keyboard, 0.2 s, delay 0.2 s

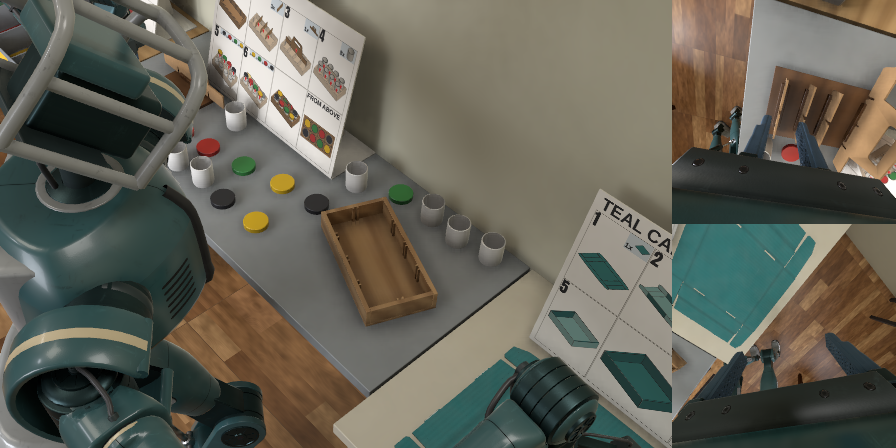R 201 861 399, 0 100 0, 8 0 -100, 110. L -418 1028 1370, 0 100 0, 74 0 67, 35. Base. Camera 1124, 1 73 69, 100 -1 0

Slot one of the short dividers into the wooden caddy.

L> a2 f13 s1 e1 x8
